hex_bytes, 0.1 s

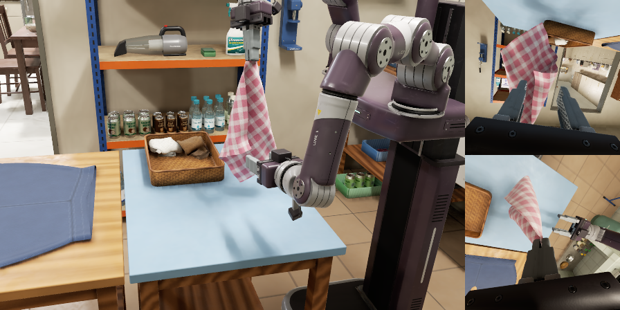R 55 205 1090, 6 94 -35, 77 -26 -58, 2. L 81 417 933, -38 15 91, -92 0 -38, 50. Base. Camera 1398, 1 40 92, 100 -3 0

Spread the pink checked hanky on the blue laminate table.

8178147FA81682F698F80800800800800800800788800800800
